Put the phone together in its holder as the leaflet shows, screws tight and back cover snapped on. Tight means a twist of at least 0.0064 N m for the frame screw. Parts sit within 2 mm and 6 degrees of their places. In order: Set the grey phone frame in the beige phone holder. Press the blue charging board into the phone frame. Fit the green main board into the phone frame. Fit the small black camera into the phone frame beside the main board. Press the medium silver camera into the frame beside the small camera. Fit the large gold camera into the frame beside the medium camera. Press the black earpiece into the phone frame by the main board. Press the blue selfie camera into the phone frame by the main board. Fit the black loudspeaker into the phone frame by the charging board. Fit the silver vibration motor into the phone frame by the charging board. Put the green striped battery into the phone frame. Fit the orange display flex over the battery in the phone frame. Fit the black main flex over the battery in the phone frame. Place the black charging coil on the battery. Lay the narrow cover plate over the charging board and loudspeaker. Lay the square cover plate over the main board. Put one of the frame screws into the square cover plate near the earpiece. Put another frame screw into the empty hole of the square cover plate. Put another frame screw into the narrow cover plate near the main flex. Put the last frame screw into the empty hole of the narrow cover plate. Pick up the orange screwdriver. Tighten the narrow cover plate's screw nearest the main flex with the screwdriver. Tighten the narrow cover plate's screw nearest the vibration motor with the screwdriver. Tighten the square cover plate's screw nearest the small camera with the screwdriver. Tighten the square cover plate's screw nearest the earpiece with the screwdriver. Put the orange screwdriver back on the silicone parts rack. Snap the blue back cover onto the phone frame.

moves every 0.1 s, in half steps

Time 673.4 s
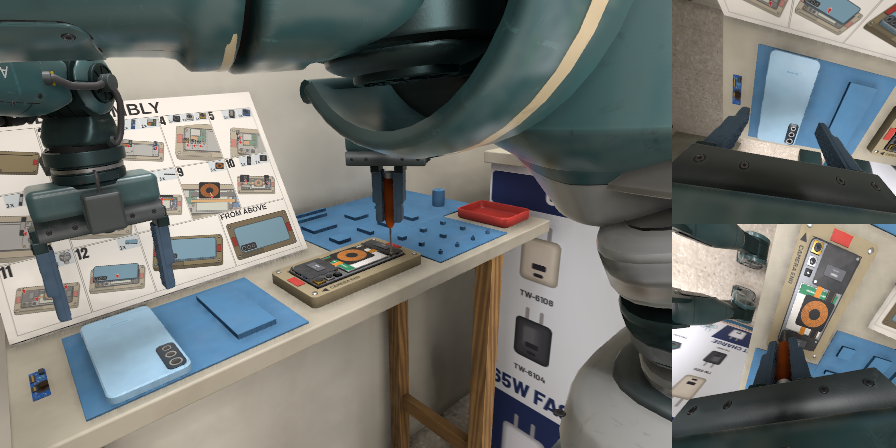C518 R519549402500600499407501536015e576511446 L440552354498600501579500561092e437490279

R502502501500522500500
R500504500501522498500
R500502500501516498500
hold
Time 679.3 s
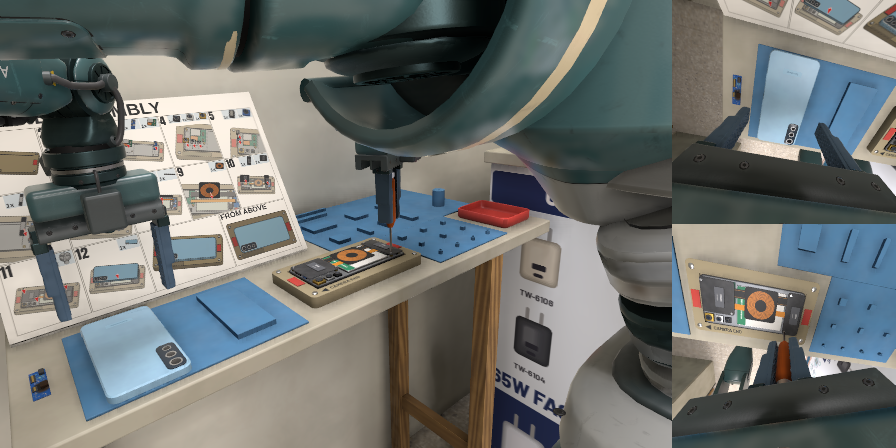C518 R518549401500600500549500587015e576495450 L440552355498600501579500561092e437489279

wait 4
R501502498
hold
hold
R500502500
hold
hold
R502500501
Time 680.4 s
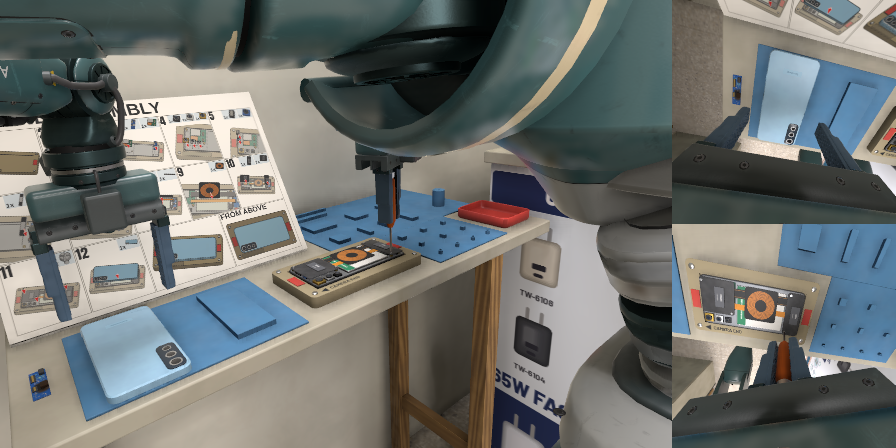C518 R518549401500600500549500587015e576495450 L440552355498600501579500561092e437489279

R499500502
hold
hold
R498502499
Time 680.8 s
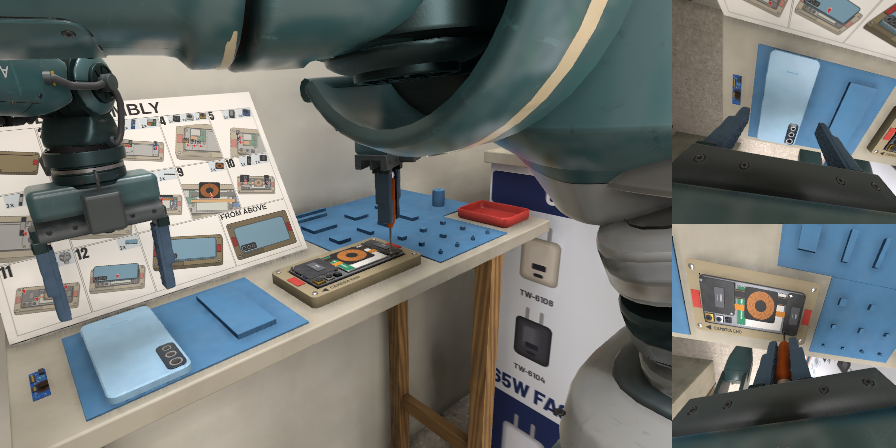C518 R518549401500600500549500587015e576495450 L440552355498600501579500561092e437489279

hold
hold
R500500500
R501500498
hold
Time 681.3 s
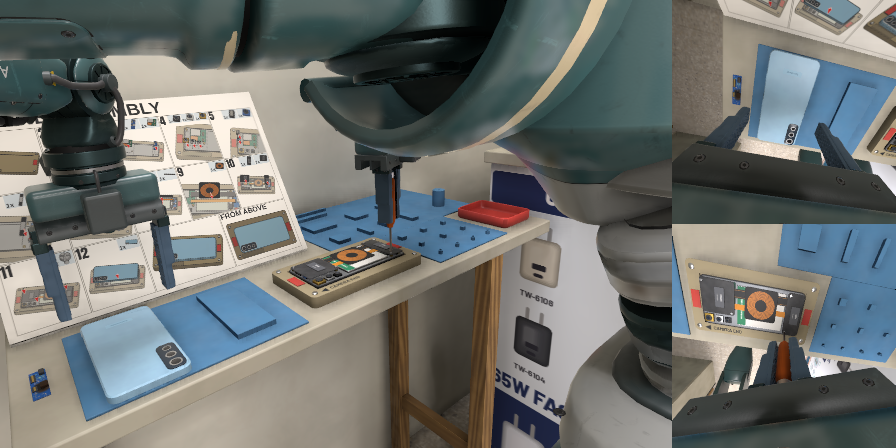C518 R518549401500600500549500587015e575495450 L440552355498600501579500561092e437489279

hold
hold
R503500500
R502502501
hold
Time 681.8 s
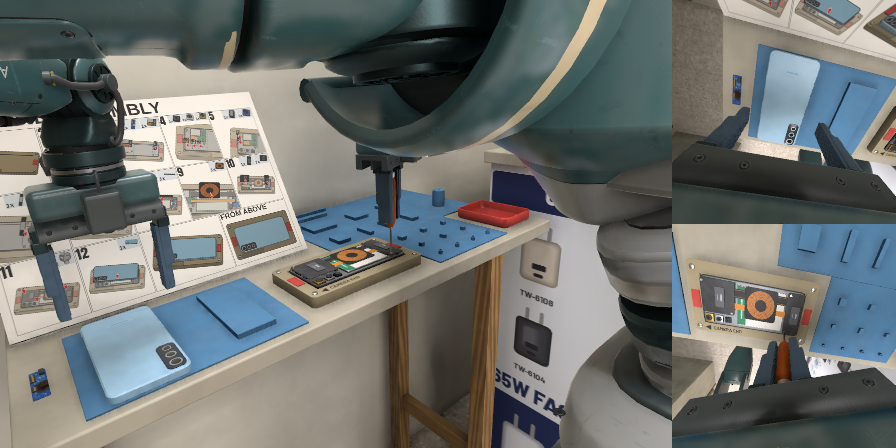C518 R518549401499600500549500587015e576495450 L440552355499600501579500561092e437489279

hold
R500502503
R499502502
hold
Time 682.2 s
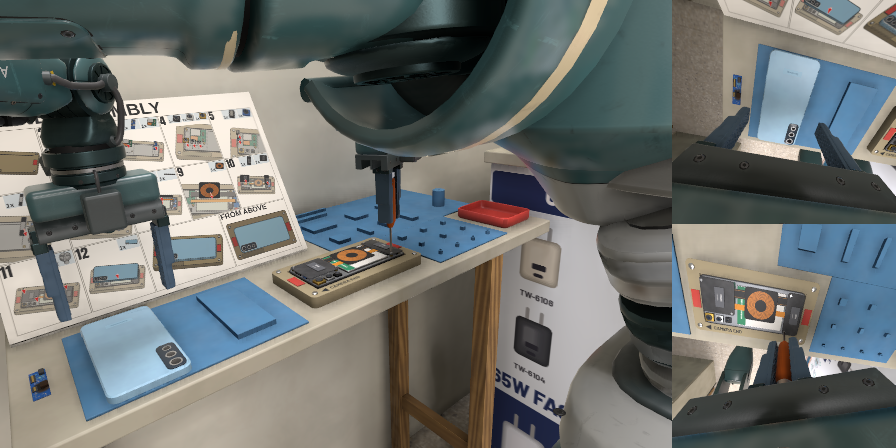C518 R518549401500600500549500587015e576495450 L440552354498600501579500561092e437489279

R499500502
hold
R500500500
hold
hold
hold
R500502500
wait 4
R500500500
hold
hold
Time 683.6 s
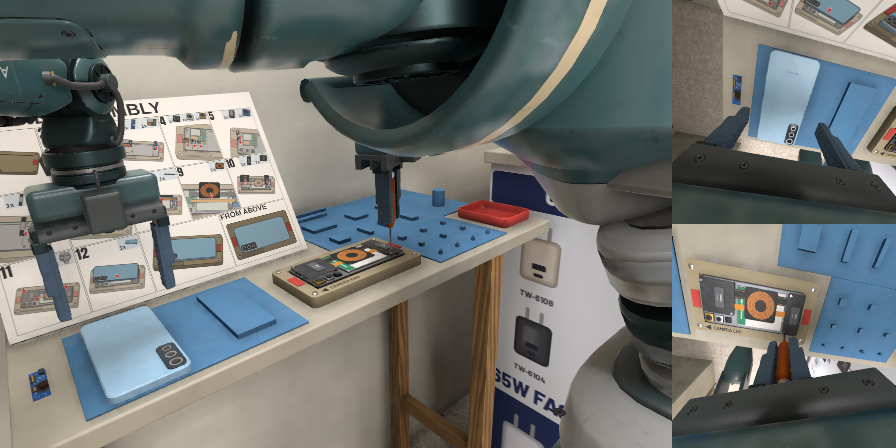C518 R518549401500600500549500587015e576495450 L440552355499600501579500561092e437489279

hold
R500502500
R500504500500504500500
R500504500500512500500
R500504500500520500500
R500504500500522500500
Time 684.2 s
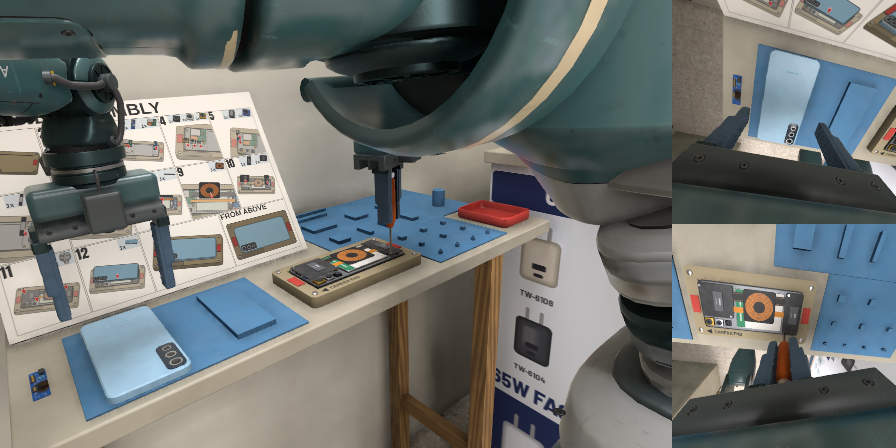C518 R518549401500600500556500583015e576495450 L440552355498600501579500561092e437489279

R500504500500522500500
R500504500500522500500
R500502500500522500500
R502502501499522502500
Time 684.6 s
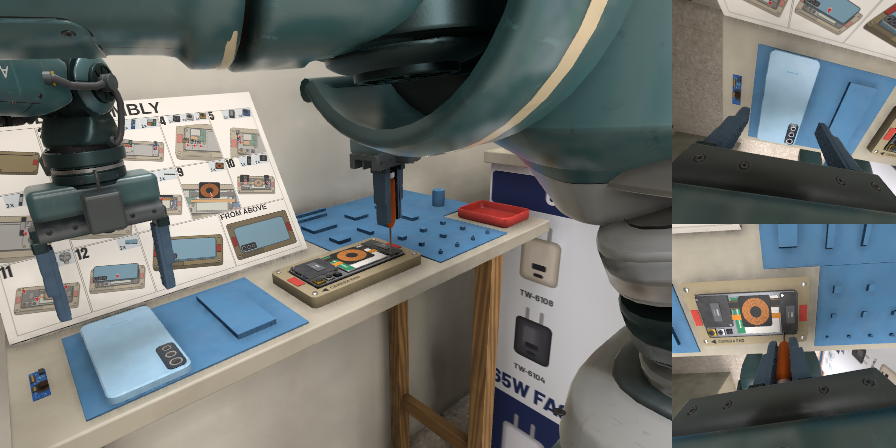C518 R518549401500600500568500573015e576496450 L440552355498600501579500561092e437489279

R502502501499522502500
R500504500500522500500
R498504499501522498500
R500502500500522500500
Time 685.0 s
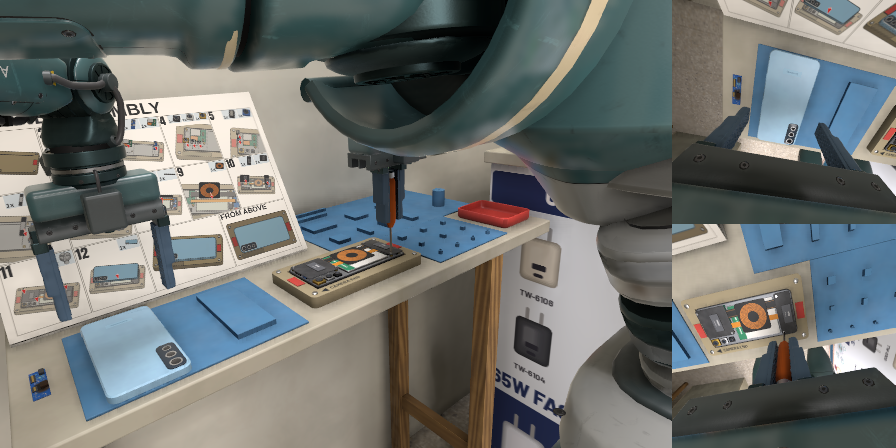C518 R518549401500600500579500561015e576496450 L440552354498600501579500561092e437489279

R500502500500522500500
R500504500500522500500
R500504500500522500500
R500502500499522502500
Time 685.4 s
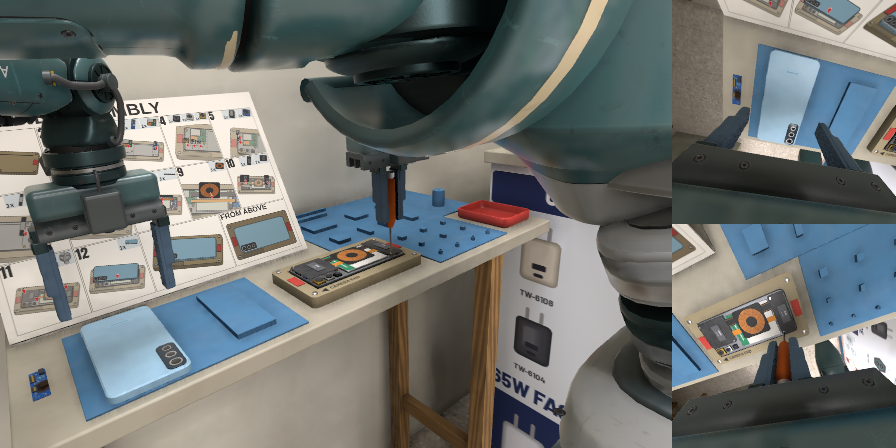C518 R518549401500600501587500549015e576497450 L440552354498600501579500561092e437489279

R500502500500522500500
R500504500500522500500
R500504500500520500500
R500502500500520500500
